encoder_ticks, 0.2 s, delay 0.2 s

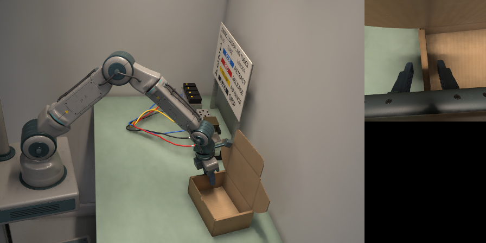R joints 5 40 -22 92 30 39 -43, 642 -189 919, 27 -1 -96, 1 -100 1, 42. Torso joints 502. Base. Camera 66 -1159 1913, 34 76 -56, 93 -34 10
2100,2498,1798,3098,2395,2492,1558,42,502,0,0,2048

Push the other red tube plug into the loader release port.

2104,2500,1802,3102,2399,2485,1554,0,502,0,0,2048
